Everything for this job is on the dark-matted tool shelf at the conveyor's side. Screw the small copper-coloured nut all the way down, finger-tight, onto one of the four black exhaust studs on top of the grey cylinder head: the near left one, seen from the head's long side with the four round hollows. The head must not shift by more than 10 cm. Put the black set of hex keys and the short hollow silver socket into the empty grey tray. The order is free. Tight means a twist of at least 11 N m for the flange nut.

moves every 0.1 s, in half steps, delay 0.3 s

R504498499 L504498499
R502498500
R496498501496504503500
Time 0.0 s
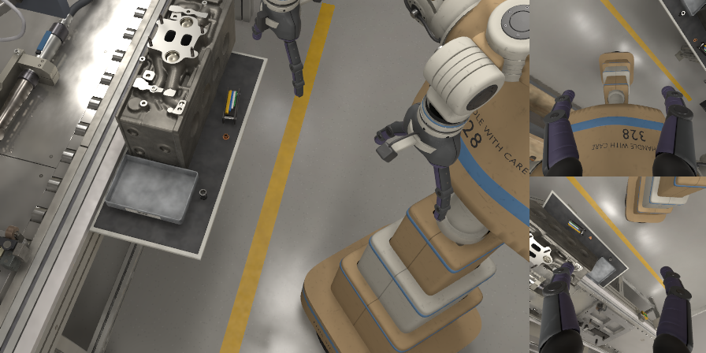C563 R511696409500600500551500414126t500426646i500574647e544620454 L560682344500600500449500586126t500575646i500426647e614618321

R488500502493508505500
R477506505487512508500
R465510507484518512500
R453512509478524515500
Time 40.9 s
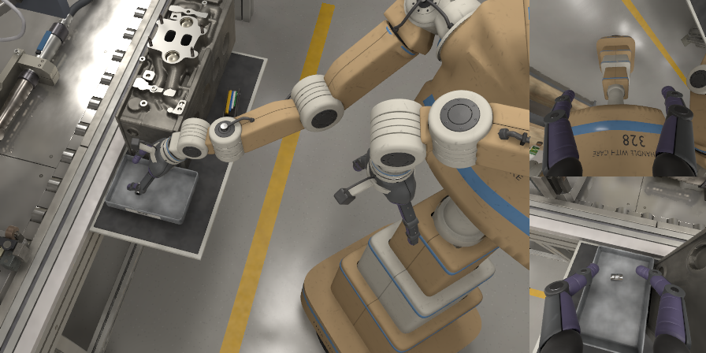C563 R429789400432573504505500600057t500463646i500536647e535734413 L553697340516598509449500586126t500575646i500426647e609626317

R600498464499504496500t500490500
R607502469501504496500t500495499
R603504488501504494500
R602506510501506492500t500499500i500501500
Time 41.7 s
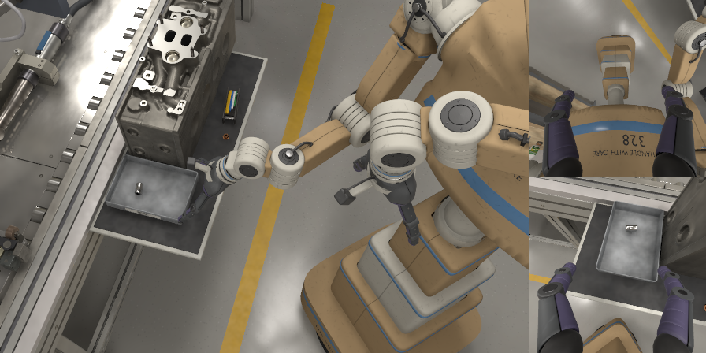C563 R466791391437577505508501600125t500429646i500570647e561750417 L554697340516598509449500586126t500575646i500426647e609626317

R529502609505502495500
R525502606505502495500
R525502604505500495500
R524500602503500495500
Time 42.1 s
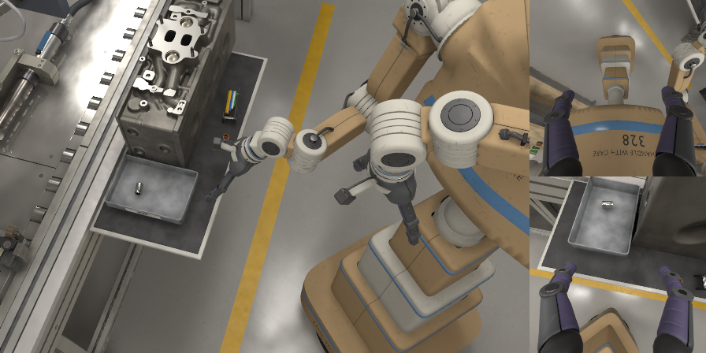C563 R476792407440579507509498600125t500429646i500570647e568754427 L554697340516598509449500586126t500575646i500426647e609627317

R525500606504502497500
R523500608506502497500
R523502608506500497500
R522504598504500497500
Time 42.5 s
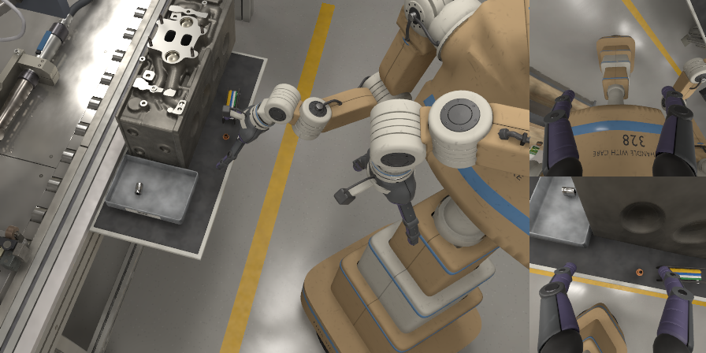C563 R482793430443582510509495599125t500429646i500570647e578756436 L553697340516598509449500586126t500575646i500426647e609626317

R520502582504500497500
R518500570504500497500
R514498559
R512498545502502500500
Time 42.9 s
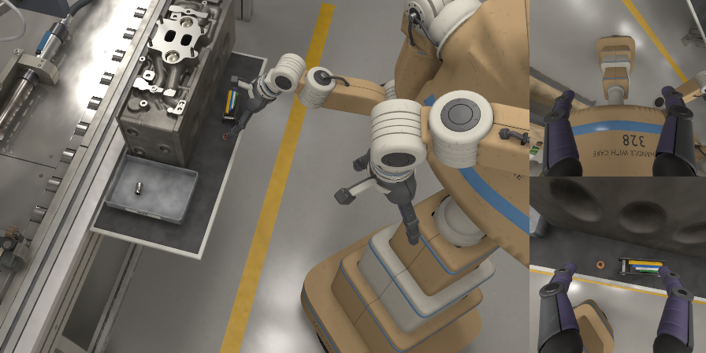C563 R487795454445583512509492599125t500429646i500570647e584756426 L554697340516598509449500586126t500575646i500426647e609627317

R510496527
hold
R504496501
hold
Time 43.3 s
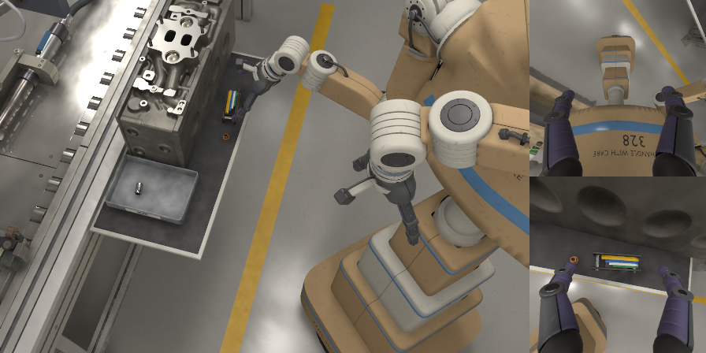C563 R489795465446583513509490599125t500429646i500570647e579755421 L553697340516598509449500586126t500575646i500426647e609627317

hold
R490512499
R474530500496502499500
R474542500e479500521
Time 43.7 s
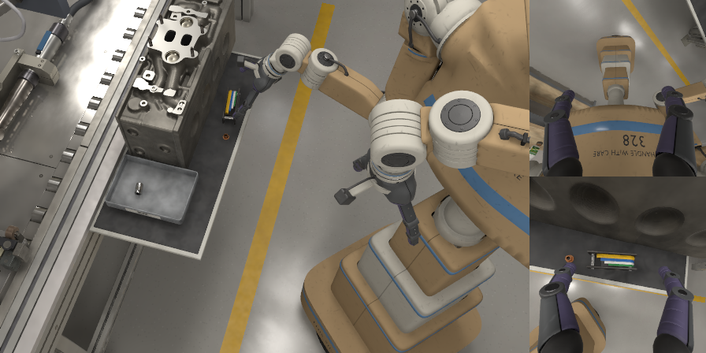C563 R490795466446583514510490599125t500429646i500570647e579755422 L554697340516598509449500586126t500575646i500426647e609626317

R482548499e488500516
R494542499e495500509
R500530498e497500505
R502514500500500502500e498500502
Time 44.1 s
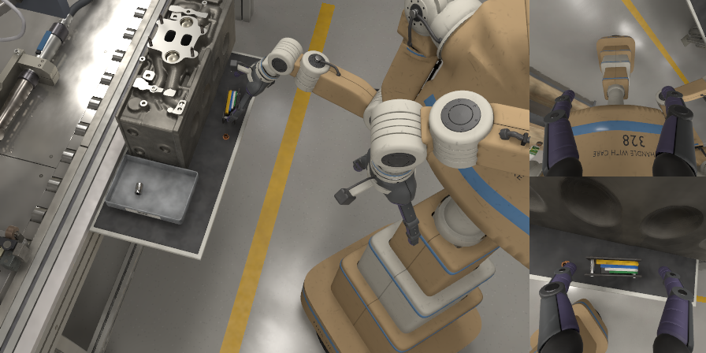C563 R485803466447584513510492599125t500429646i500570647e576755425 L553697340516598509449500586126t500575646i500426647e609626317

R502504500e498500502
hold
hold
R504496499
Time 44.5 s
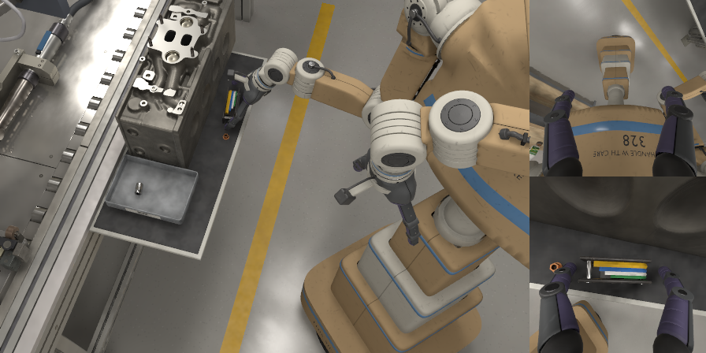C563 R484809466447584513511492599125t500429646i500570647e576755426 L554697340516598509449500586126t500575646i500426647e609626317

hold
Rt500505500i500495500
hold
Rt500505500
Rt500503500i500496500
Ri500496500
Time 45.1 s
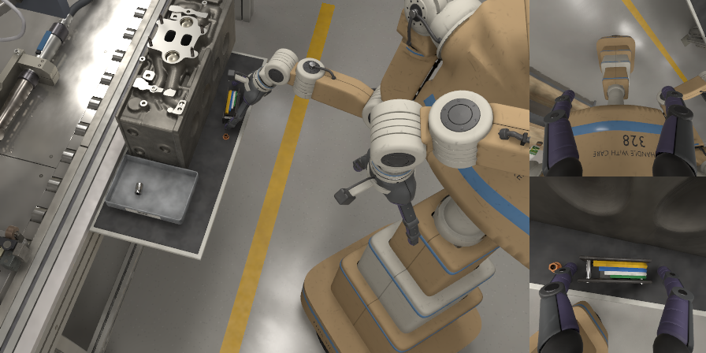C563 R484809466447584513510492599116t500434646i500566647e576755426 L554697340516598509449500586126t500575646i500426647e609626317

Rt500502500i500496500
Rt500502500i500496500
Rt500503500i500496500
Rt500503500i500496500
Rt500498500i500496500
Ri500496500
Rt500508501i500489501
Rt500521501i500473500
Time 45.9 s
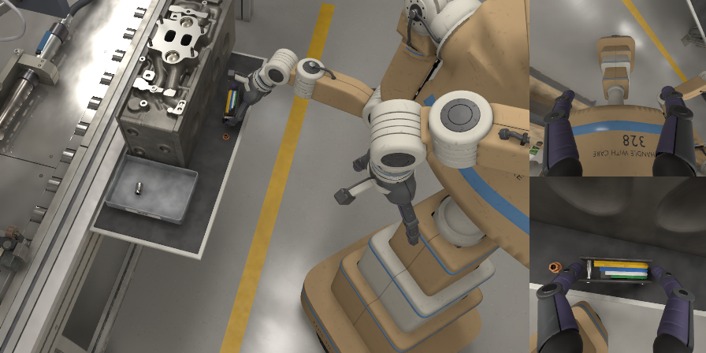C563 R484809466447584513510492599104t500438646i500558647e576755426 L553697340516598509449500586126t500575646i500426647e609626317

Rt500531500i500458496
R502494500t500530500i500457495
R502486500t500531499i500454494
R502476500
R502466500
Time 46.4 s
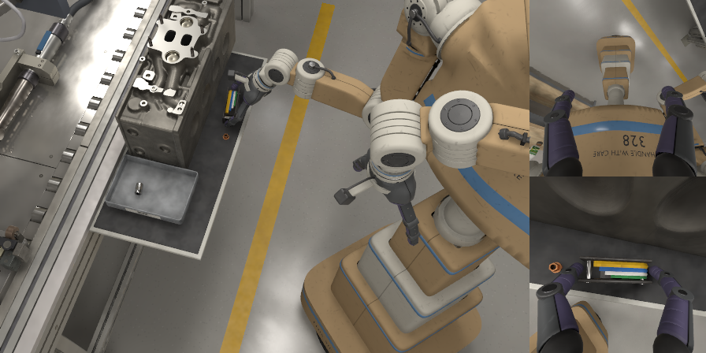C563 R484809465447584513510492599099t500440647i500556647e576755426 L553697340516598509449500586126t500575646i500426647e609626317

R502460500i500455494
R502456498
R502454498
R504458499
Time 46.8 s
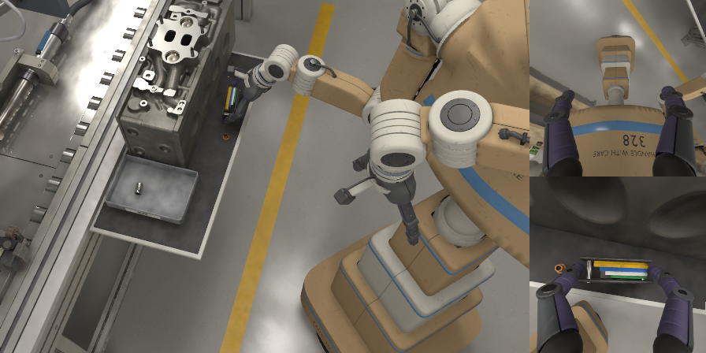C563 R484803466447584513510492599099t500440646i500556647e576755425 L553697340516598509449500586126t500575646i500426647e609626317

R502466500
R502480500
hold
hold
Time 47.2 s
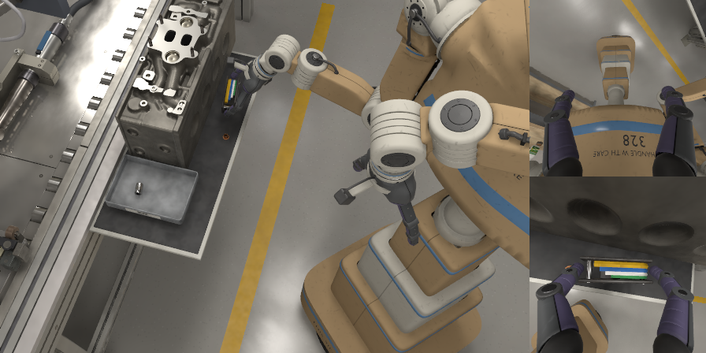C563 R484796465447584513511492599099t500441646i500556647e575755425 L553697340516598509449500586126t500575646i500426647e609626317

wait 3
R502496498
hold
hold
R498494474
R492494443500500502500
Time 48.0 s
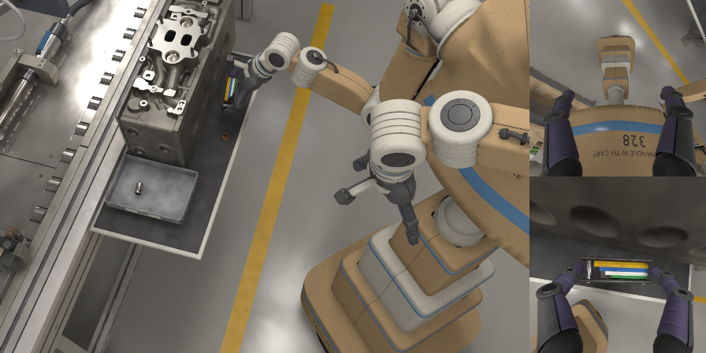C563 R483795465447584513510492599099t500441646i500556647e575755425 L553697340516598509449500586126t500575646i500426647e609626317

R491494419
R490494402498498502500
R491494394498498502500
R491492390498498502500
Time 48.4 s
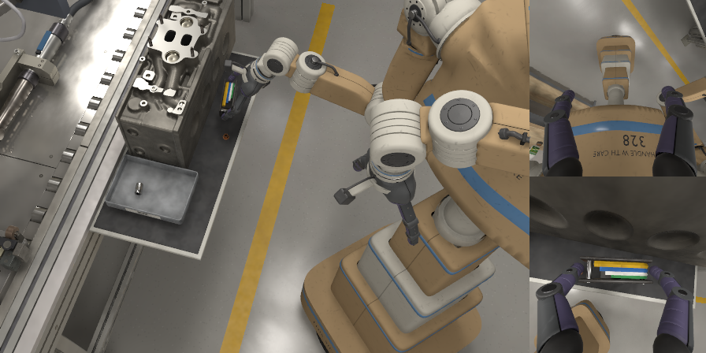C563 R482795457446583513511491599099t500441646i500556647e579756431 L553697340516598509449500586126t500575646i500426647e609626317

R486492387500496502500e448492535
R482490387500494502500e437490511
R481492392500490502500e441490480
R481494392498486500500e451492456
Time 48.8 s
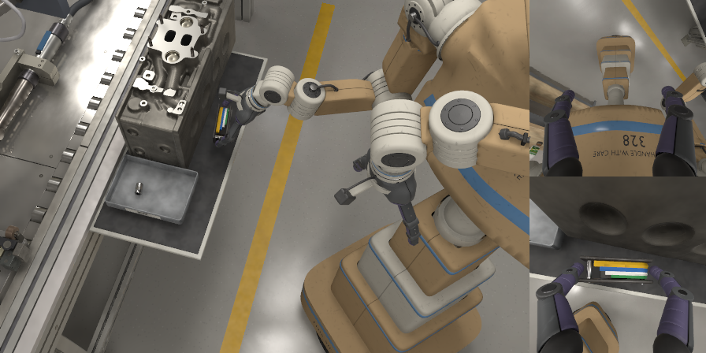C563 R479794435445582512510492599099t500441646i500556647e573755441 L554697340516598509449500586126t500575646i500426647e609626317

R477496394498484500500
R472496399498480500500
R459500407500474500500
R445504421500470498500
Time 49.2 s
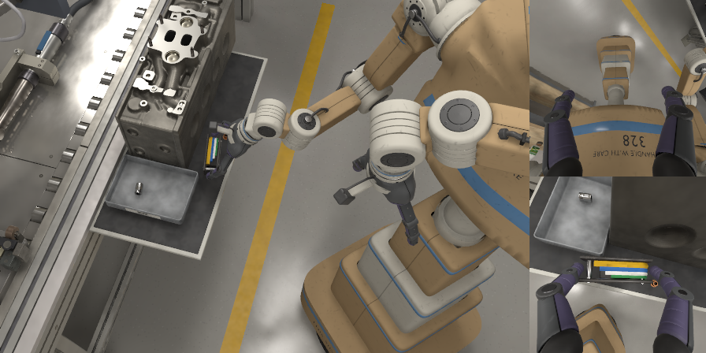C563 R473794412443582508503492600099t500441646i500556647e562753434 L553697340516598509449500586126t500575646i500426647e609626317

R431506451500470498500
R423506484498470498500
R433506509498476498500
R444504520498480498500
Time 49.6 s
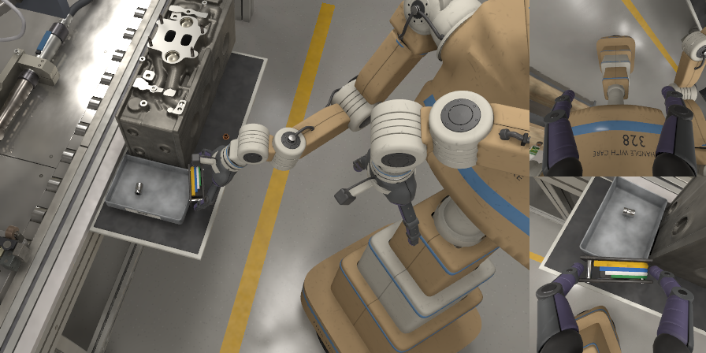C563 R462795393444583499484491598099t500440646i500556647e555749420 L554697340516598509449500586126t500575646i500426647e609626317

R460502518498486498500
R473500512498490498500
R487496506
R498494502
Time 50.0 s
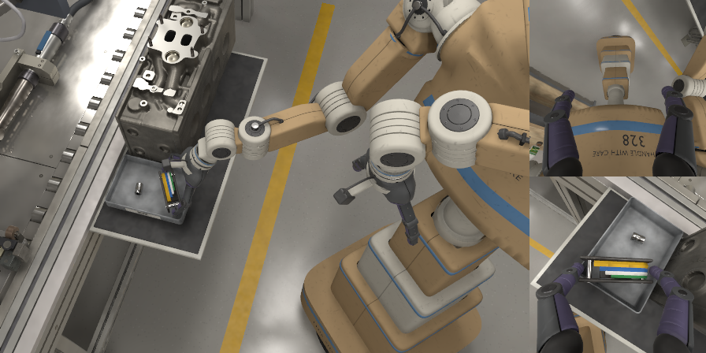C563 R447798395446584490469491595099t500441646i500556647e545743418 L553697340516598509449500586126t500575646i500426647e609626317

hold
hold
R503512506
R502528512
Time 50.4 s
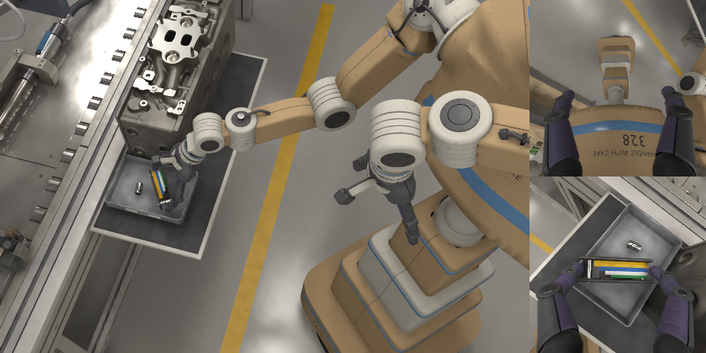C563 R444798396447584488466492594099t500441646i500556647e543741419 L553697340516598509449500586126t500575646i500426647e609626317

R501532510
R503528504
R504522499
R506514499
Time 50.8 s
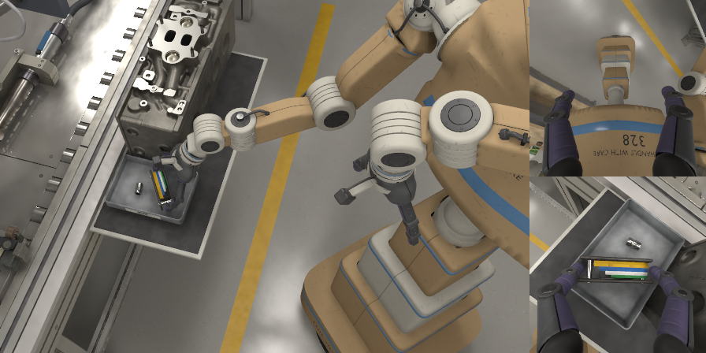C563 R444803398447584488466492594099t500441646i500556647e542741419 L553697340516598509449500586126t500575646i500426647e609626317

hold
hold
hold
R504498499t500523501i500466498
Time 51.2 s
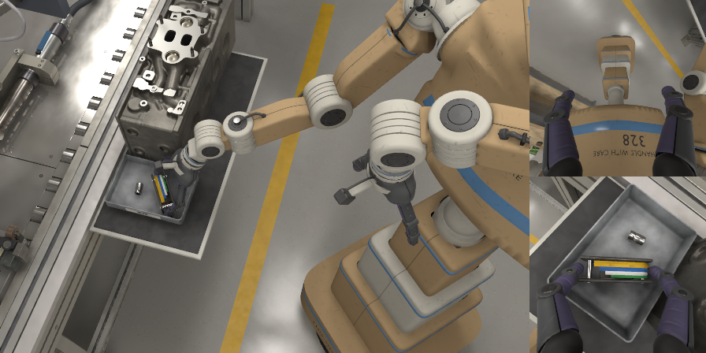C563 R444808398447584487466492594099t500441646i500556647e541740419 L553697340516598509449500586126t500575646i500426647e609626317

Rt500508501i500488501
Rt500499500i500501500
Rt500497500i500503500
R502496500t500495500i500504500
Ri500505500
Rt500498500
Rt500501500
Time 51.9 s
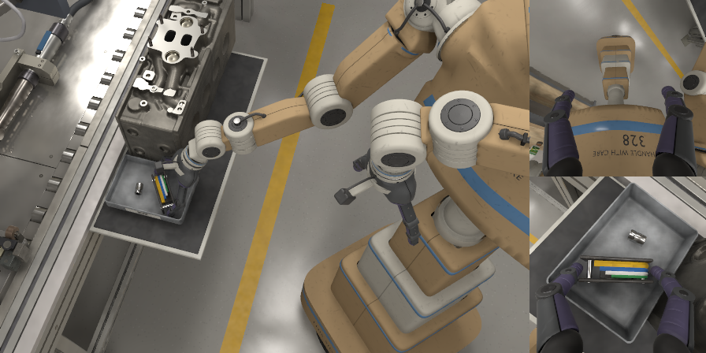C563 R444808398447584487466492594105t500438646i500559647e540740419 L553697340516598509449500586126t500575646i500426647e609626317

hold
hold
R504492499
R504484499
R506476499
